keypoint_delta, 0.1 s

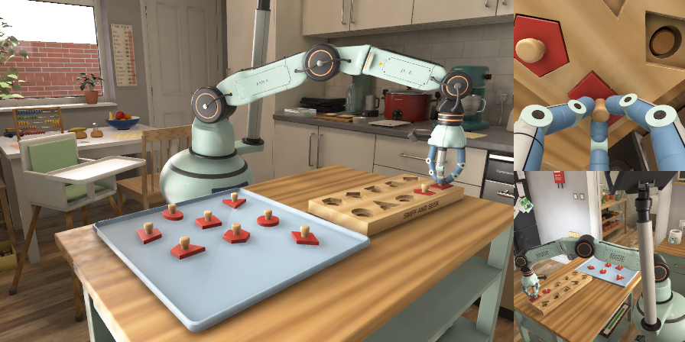R 515 284 971, 0 100 0, 62 0 78, 13, tips 0 -14 146, 13 8 147, -13 7 147. Base. Camera 1224, 0 26 97, 100 0 0

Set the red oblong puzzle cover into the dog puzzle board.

R501502500508500510492500490t500510495i486493492m514492492
